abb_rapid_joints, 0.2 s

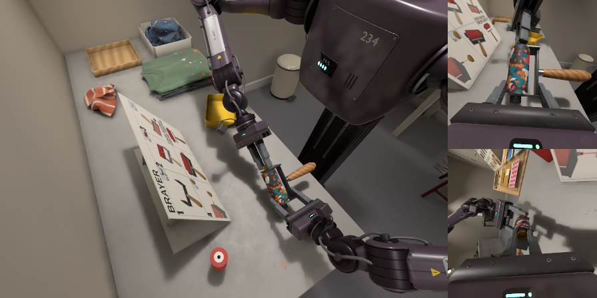R joints 79 55 -115 127 -11 5 -52, 332 37 138, 1 87 -50, 33 -47 -82, 20. L joints 35 80 -77 117 -25 34 -150, 321 135 83, 0 -91 -42, -100 0 1, 65. Torso joints 723. Camera 604 258 669, -30 -50 -81, -87 49 1
T_ROB_R: MoveAbsJ [79.2,54.6,-115.1,126.6,-11.1,4.8,-51.7], vmax, fine, tool0;
T_ROB_R: g_MoveTo 20.5;
T_ROB_L: MoveAbsJ [35.5,80.1,-77.4,116.7,-24.7,33.8,-149.7], vmax, fine, tool0;
T_ROB_L: g_MoveTo 64.6;
Set_torso [723.1];

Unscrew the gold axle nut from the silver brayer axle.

T_ROB_R: MoveAbsJ [82.1,53.8,-119.0,126.7,-8.4,4.9,-78.0], vmax, fine, tool0;
T_ROB_R: g_MoveTo 0.4;
T_ROB_L: MoveAbsJ [35.6,80.2,-77.3,116.9,-24.9,33.7,-149.6], vmax, fine, tool0;
T_ROB_L: g_MoveTo 24.9;
